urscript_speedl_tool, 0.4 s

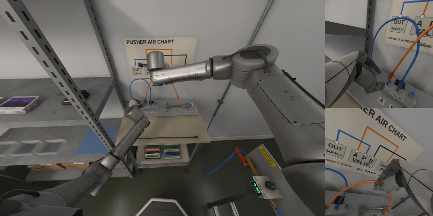R -11 354 647, -1 96 28, 32 -27 91, 0, tips 18 45 135, 19 56 136, 7 48 68, -11 47 60. L -161 559 623, 35 68 65, 77 18 -61, 15, tips 15 -29 134, 17 -72 136, 7 -47 80, -11 -43 71. Base. Head 3 44. Camera 669, 0 70 72, 100 0 0

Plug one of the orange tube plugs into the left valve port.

speedl(in_tool([0.000, 0.000, 0.000, 0.00, 0.00, 0.00]), a=5) # right
rq_move(255) # right
set_thumb([0.000, 0.000, 0.000]) # right
set_index([0.000, 0.000, 0.000]) # right
set_middle([0.000, 0.000, 0.000]) # right
set_ring([0.000, 0.000, 0.000]) # right
speedl(in_tool([0.000, 0.000, 0.000, 0.00, 0.00, 0.00]), a=5) # left
rq_move(218) # left
set_thumb([0.000, 0.000, 0.000]) # left
set_index([0.000, 0.000, 0.000]) # left
set_middle([0.000, 0.000, 0.000]) # left
set_ring([0.000, 0.000, 0.000]) # left
set_base([0.000, 0.000, 0.000])
set_head([0.00, 0.00])
